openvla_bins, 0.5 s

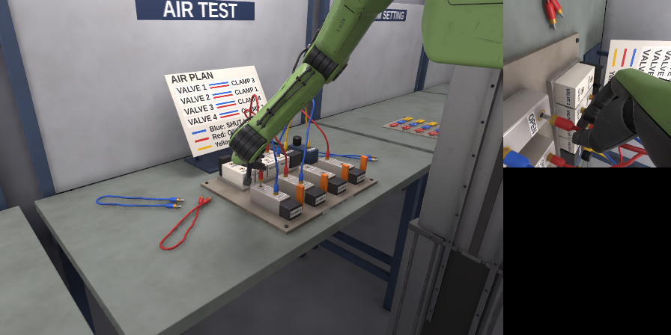R 24 -6 990, 59 25 77, -76 -15 64, 0, tips 19 37 125, 21 56 126, 6 33 91, -11 42 110. Base. Camera 1361, 0 -92 -39

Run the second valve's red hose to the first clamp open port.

128 133 131 128 135 131 0 128 128 128 128 128 128 128 128 128 128 128 128 128 128 128
